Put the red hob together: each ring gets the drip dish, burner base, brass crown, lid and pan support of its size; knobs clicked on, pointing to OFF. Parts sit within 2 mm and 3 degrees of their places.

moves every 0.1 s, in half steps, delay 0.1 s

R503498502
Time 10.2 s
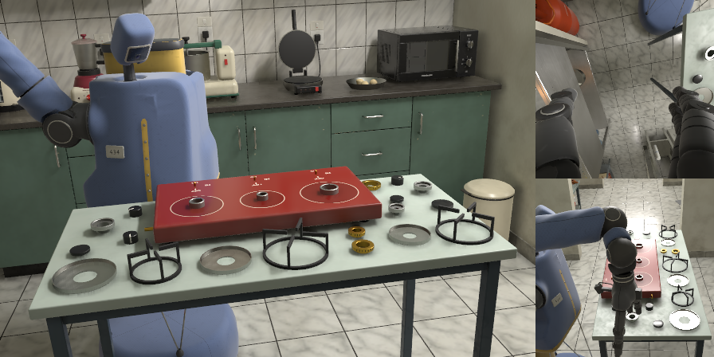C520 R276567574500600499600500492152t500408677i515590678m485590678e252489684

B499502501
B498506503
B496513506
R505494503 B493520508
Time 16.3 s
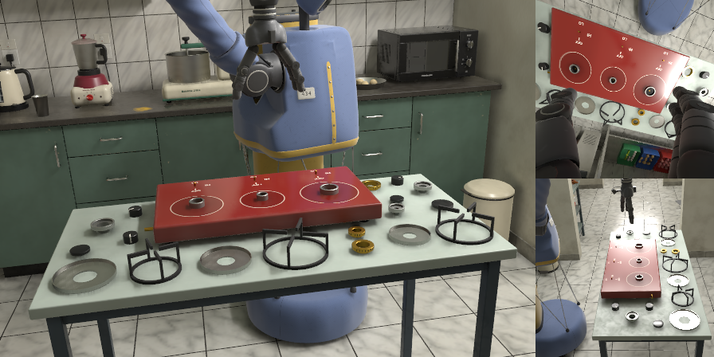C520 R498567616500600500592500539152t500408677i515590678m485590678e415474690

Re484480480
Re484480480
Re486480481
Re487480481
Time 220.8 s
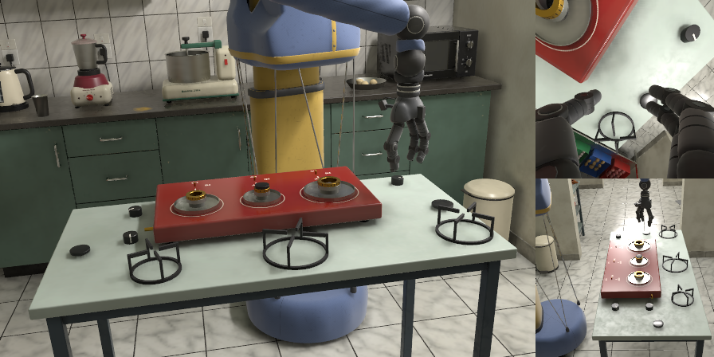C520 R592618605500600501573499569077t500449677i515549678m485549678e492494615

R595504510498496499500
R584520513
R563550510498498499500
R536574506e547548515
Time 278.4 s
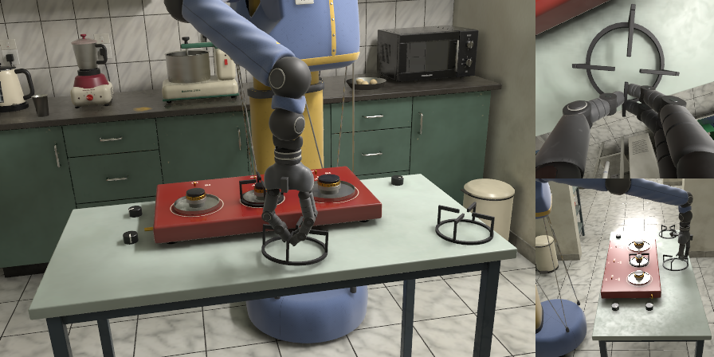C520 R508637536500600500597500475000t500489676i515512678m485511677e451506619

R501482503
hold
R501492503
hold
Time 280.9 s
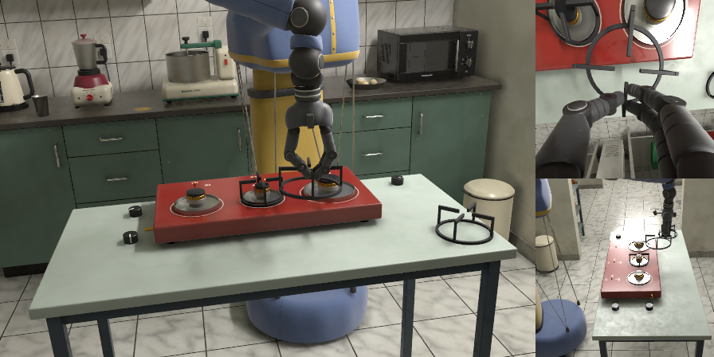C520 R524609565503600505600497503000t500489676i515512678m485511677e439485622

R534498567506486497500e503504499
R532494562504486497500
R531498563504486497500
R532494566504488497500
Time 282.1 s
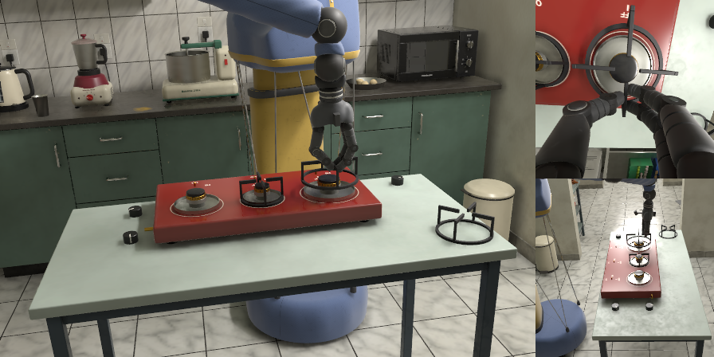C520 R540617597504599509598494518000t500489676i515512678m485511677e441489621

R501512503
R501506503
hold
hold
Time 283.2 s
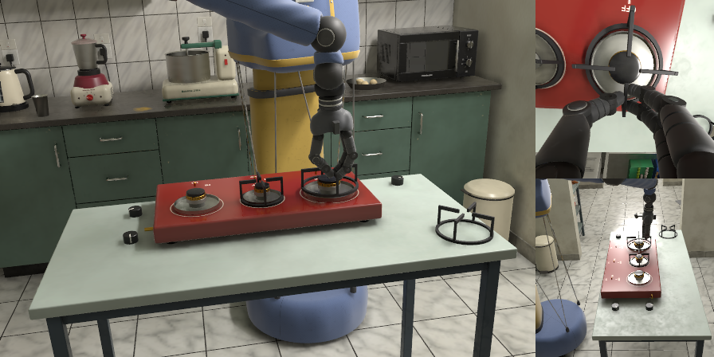C520 R540621596505599509598494518000t500489676i515512678m485511677e442492621

R499498502
hold
Rt500525486i500476488m500480491
hold
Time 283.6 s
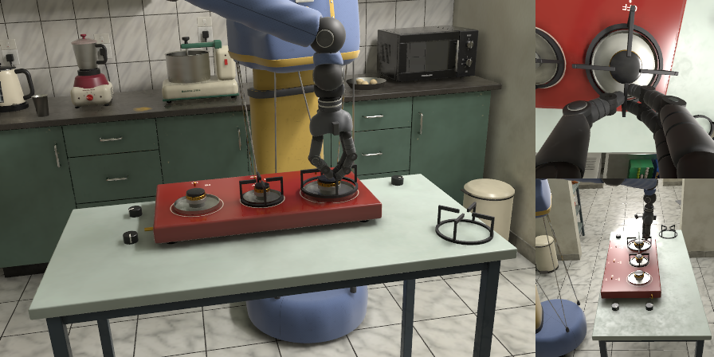C520 R539622596505599509598493518000t500489676i515512678m485511677e441493621

hold
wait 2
R501496503
R503498504
R502500505
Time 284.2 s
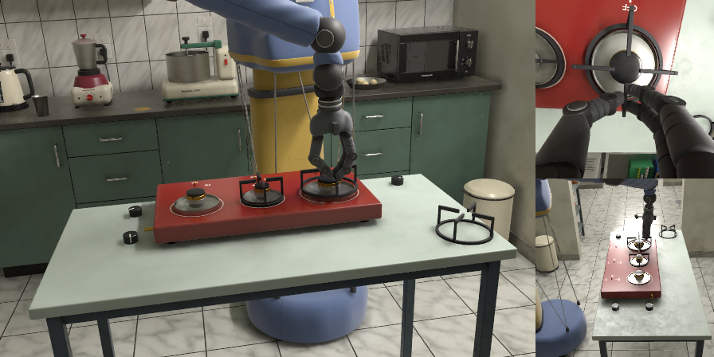C520 R539622596505599509598493518000t500489676i515511678m485511677e441493621

hold
R500498504
R500498504
R500500504
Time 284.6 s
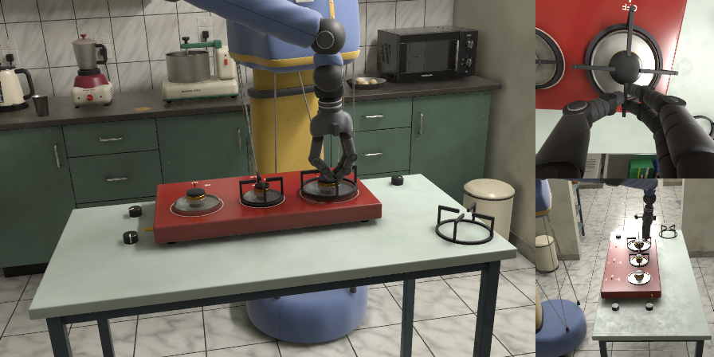C520 R540622596505599509598494518000t500489676i515511678m485511677e442493621

R503500504
R503500504
hold
hold
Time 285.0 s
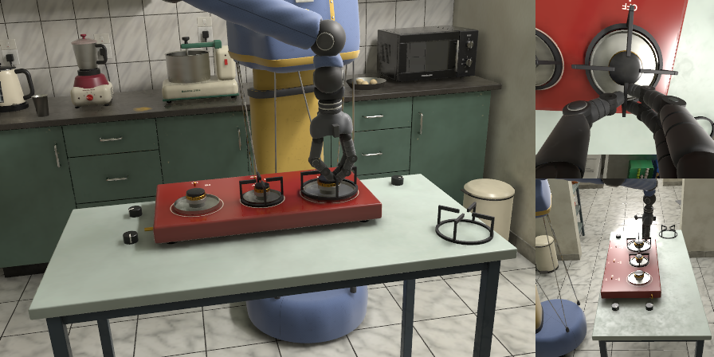C520 R540623596505599509598494518000t500489676i515511678m485511677e442494621

hold
R501496503
R501500503
R499502502
R499502502
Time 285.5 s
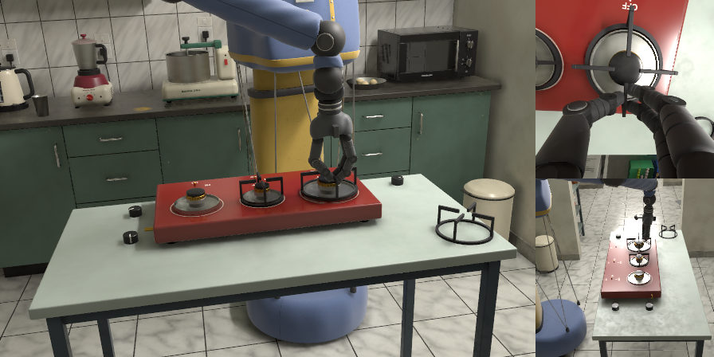C520 R540624596505599509598494518000t500489676i515511678m485511677e442494621

R501502503
hold
R501500503
R502500501
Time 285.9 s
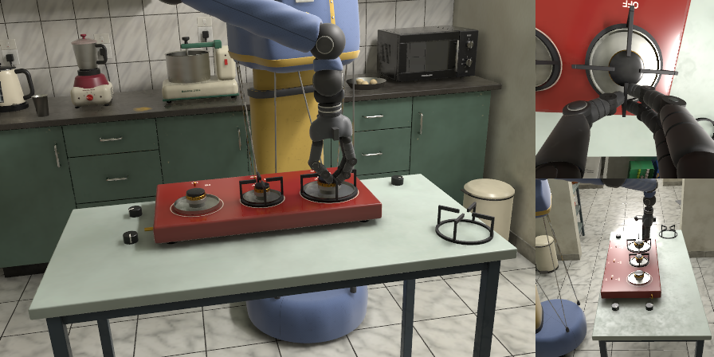C520 R539625596505599509598494518000t500489676i515511678m485511677e442495621

R501494503
hold
R501496503
hold
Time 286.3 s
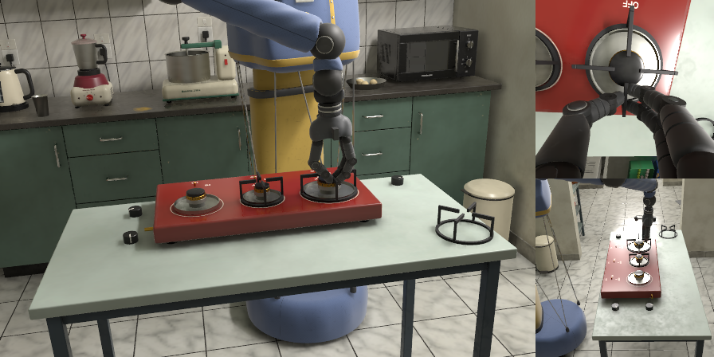C520 R539625596505599509598494518000t500489676i515511678m485511677e442495621

hold
Ri500475487
hold
hold
R503496502
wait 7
R501498503t500517492i500483492m500487495
Rt500504498i500496498m500497499
Rt500499500i500501500m500501500
Rt500498500i500502500m500502500
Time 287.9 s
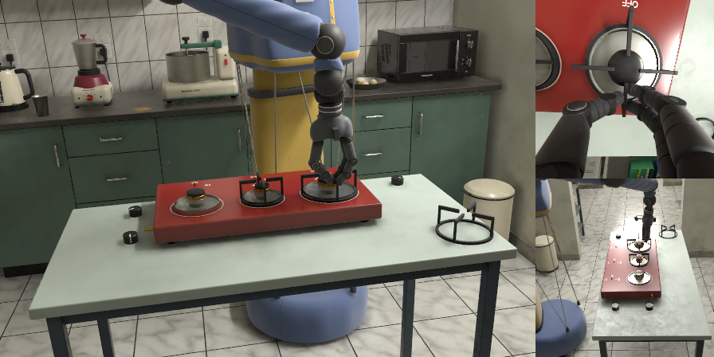C520 R540625596505599509598493518001t500489676i515512678m485512678e442495621

Rt500497500i500503500m500503500
Rt500495500i500505500m500505500
Rt500487500i500512500m500512500
Ri500510500m500510500
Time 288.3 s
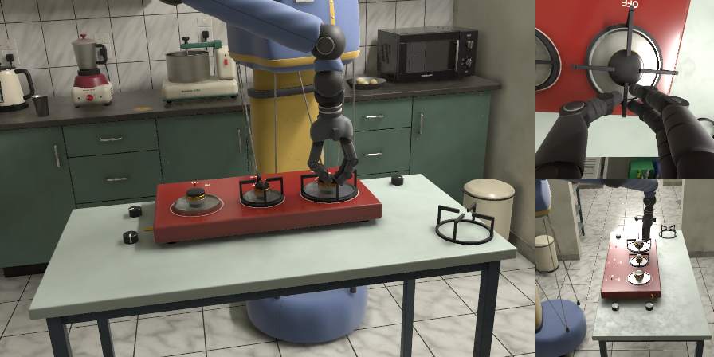C520 R540625596505599510598493518010t500483676i515517678m485516678e442495621

hold
hold
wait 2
R501496503t500500501
R503492504
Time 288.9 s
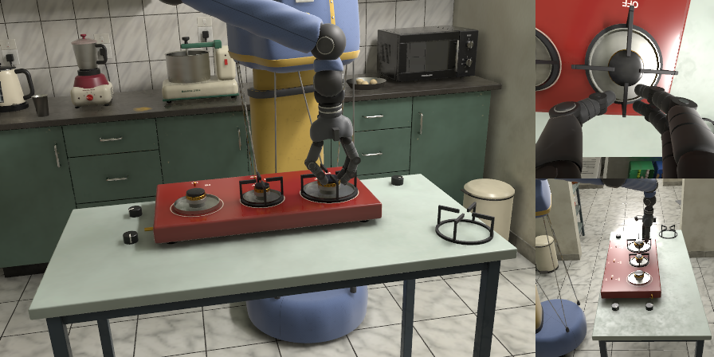C520 R540625596505599510598493518029t500473676i515525678m485525678e442495621

R501486503
R501478503
R498470503
R500460504
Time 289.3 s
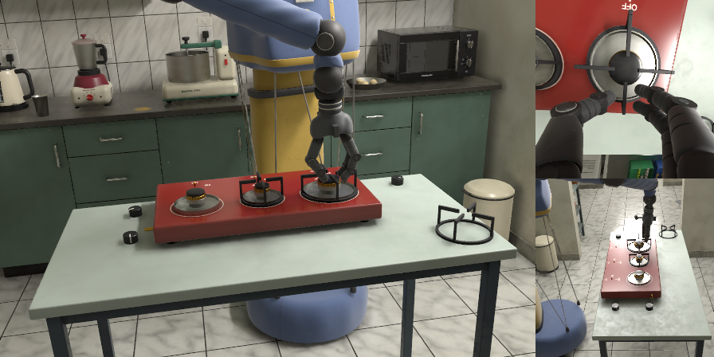C520 R540622596505599510598493518029t500473677i515525678m485525678e442494621

R503460504
R503474502
hold
hold
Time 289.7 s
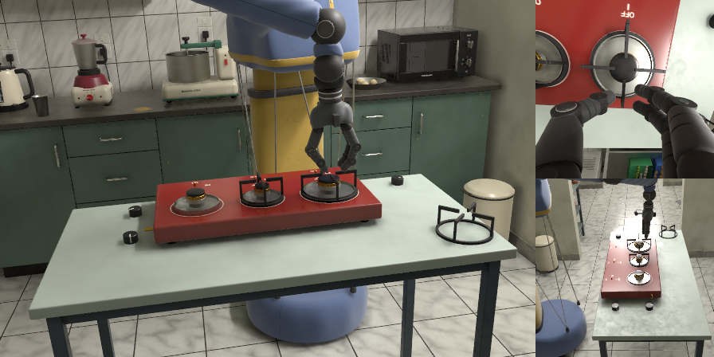C520 R540616596505599509598493518029t500473677i515525678m485525678e440491621

hold
hold
R510492499499502502500
R525488493499508502500
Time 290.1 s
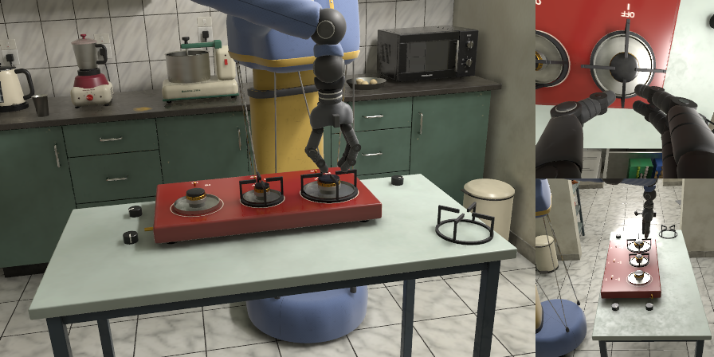C520 R540617596505599510598494518029t500473677i515525678m485525678e441491621

R542488482497516501500
R555494476496522503500e553504486
R570498466498526503500e574504482
R582500461498528503500
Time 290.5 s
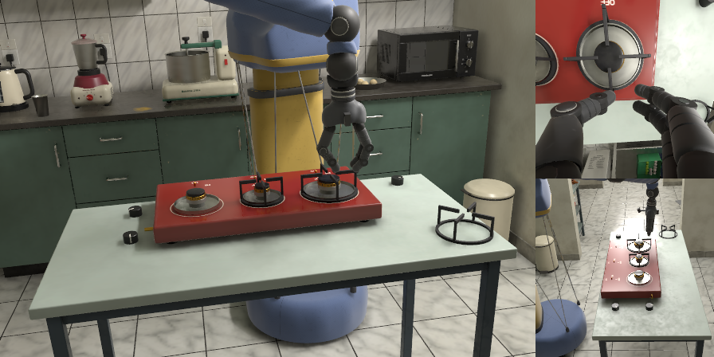C520 R549615591504600508600495505029t500473677i515525678m485525678e448491619

R587498459496528503500
R587496459495528502500
R588496462495528502500
R588496462496528503500e600512494
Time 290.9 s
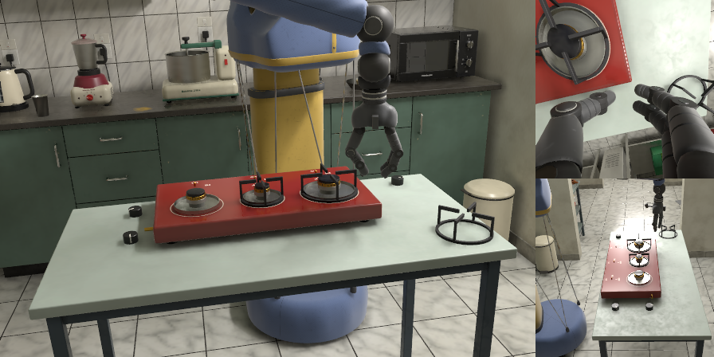C520 R567616581504600506599497484029t500473677i515525678m485525678e467493616

R586496461496528503500e606504500
R587496459495528504500e613490504
R587496459494528503500e615490507
R586496461495528502500e612510512
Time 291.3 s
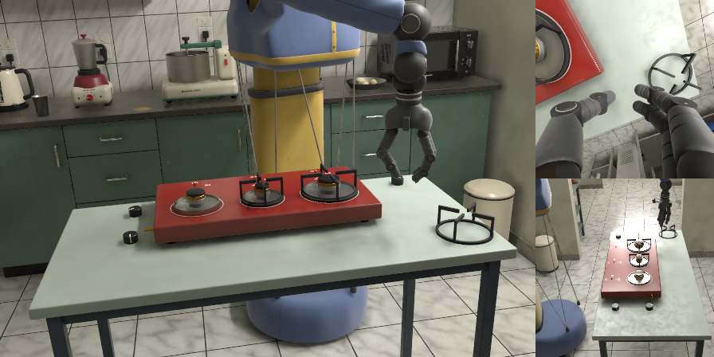C520 R583615573502600504594499467029t500473677i515525678m485525678e489493615

R585488458495528502500e610516516
R584500460496528503500e622528525
R582514464495528504500e630540534
R577518465495526502500
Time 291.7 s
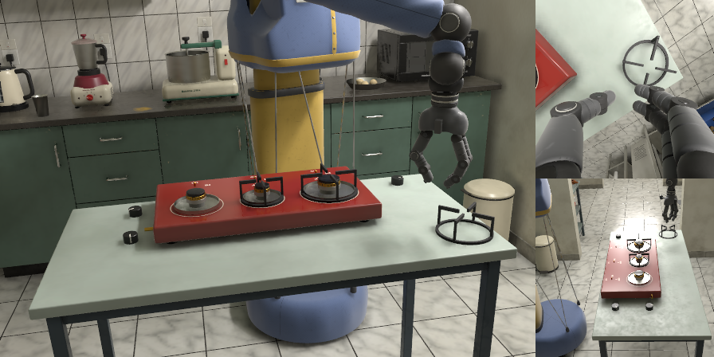C520 R603616562500600502584501446029t500473677i515525678m485525678e513495618

R553542479495516502500
R525566493
R507560499
R499546502498500499500
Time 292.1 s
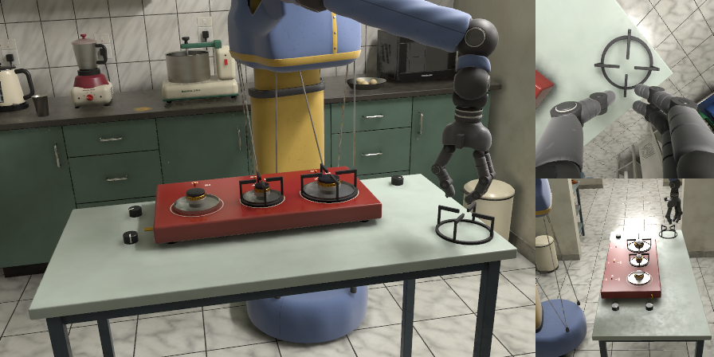C520 R612624558499600501578501438029t500473677i515525678m485525678e532504624

R499528506
R499514506
hold
hold
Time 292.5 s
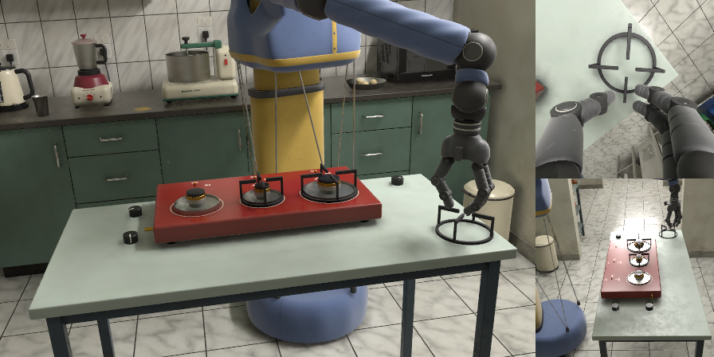C520 R612632558500600501578501438029t500473677i515525678m485525678e534509625

hold
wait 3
R498498503
hold
hold
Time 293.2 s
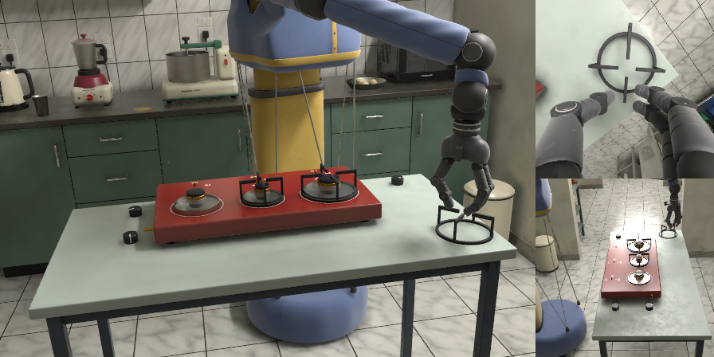C520 R612632558500600500578501438029t500473677i515525678m485525678e533509625

R500498504
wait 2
R500502504
R500506504
R501512503
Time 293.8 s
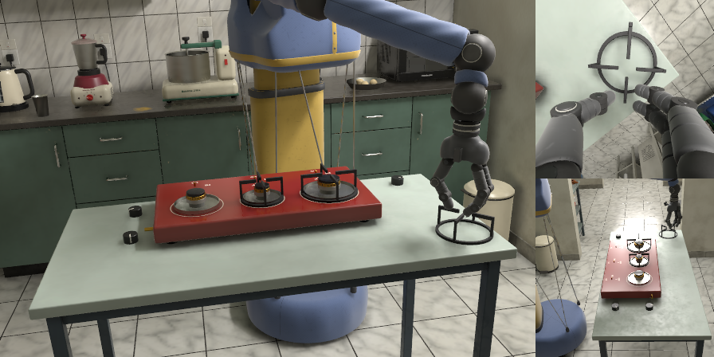C520 R612633558500600500578501438029t500473677i515525678m485525678e533510625

R501514503
R501516503
R499514502
R499514502
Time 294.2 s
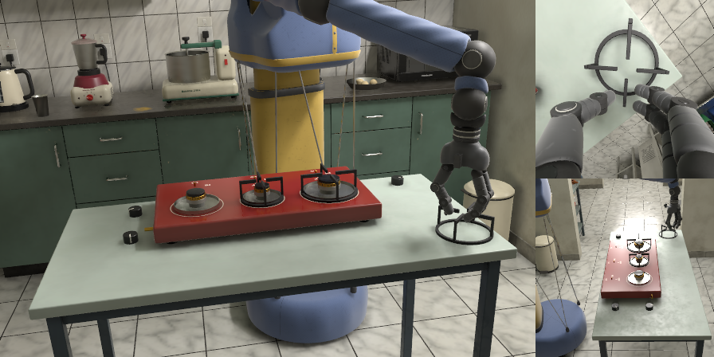C520 R612636557499600501578501438029t500473677i515525678m485525678e535512626

R500514504
R500512504
R500510504
hold
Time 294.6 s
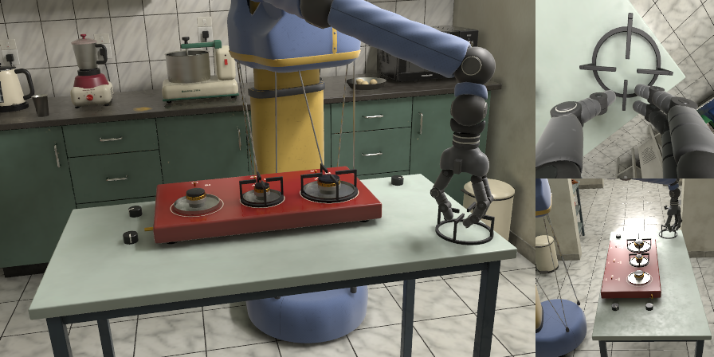C520 R612639557500600501578501438029t500473677i515525678m485525678e536515627

hold
hold
hold
Rt500505500i500495500m500496501
Rt500506500i500494500m500496501
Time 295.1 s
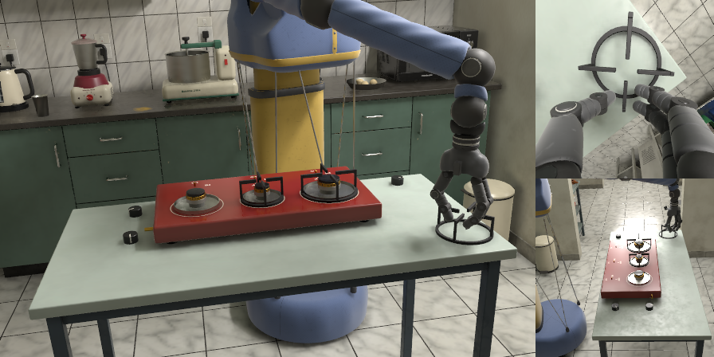C520 R612640557500600500578501438029t500474677i515525678m485525678e537515627

Rt500506500i500494500m500495500
Rt500506500i500494500m500494500
Rt500506500i500494500m500494500
Rt500506500i500494500m500494500
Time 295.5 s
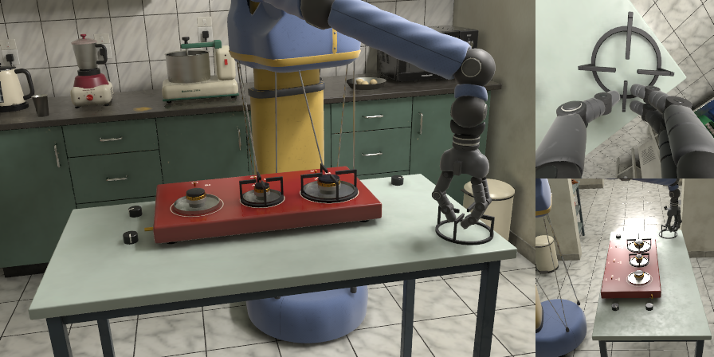C520 R612640557500600500578501438016t500480677i515519678m485520678e537515627

Rt500506500i500494500m500494500
Rt500506500i500494500m500494500
Rt500501499i500494499m500494499
Rt500502499i500498499m500498499
